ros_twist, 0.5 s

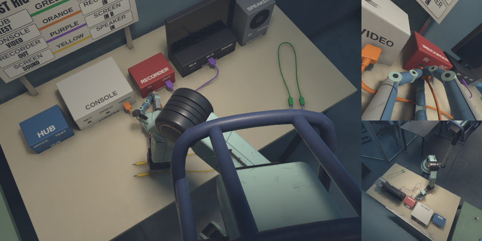R 543 9 40, 83 -52 -20, -51 -85 14, 5, tips 0 -7 144, 11 4 146, -11 3 147. Base. Camera 11 304 1113, 34 -26 -90, -65 -76 -2

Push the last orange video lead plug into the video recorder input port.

twist: {linear: {x: 0.000, y: 0.002, z: 0.003}, angular: {x: 0.05, y: -0.02, z: 0.05}}
gripper: {position: 0.000}
thumb: {thumb_x: 0.000, thumb_y: 0.000, thumb_z: 0.000}
index: {index_x: 0.000, index_y: 0.000, index_z: 0.000}
middle: {middle_x: 0.000, middle_y: 0.000, middle_z: 0.000}
cmd_vel: {linear: {x: 0.000, y: 0.000}, angular: {z: 0.000}}
